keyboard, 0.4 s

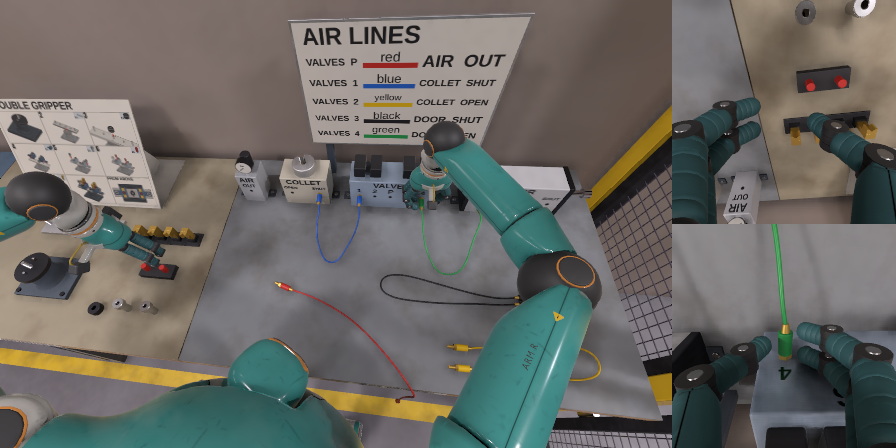R 162 667 469, 0 99 13, -100 -1 7, 21, tips 0 -20 145, 12 19 146, -12 19 146. L -457 571 302, 2 100 9, -96 0 29, 40, tips 0 29 145, 12 -28 147, -12 -28 146. Base. Camera 732, -7 85 53, 100 8 0

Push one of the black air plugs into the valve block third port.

R> a1 r21 s18 L> x1
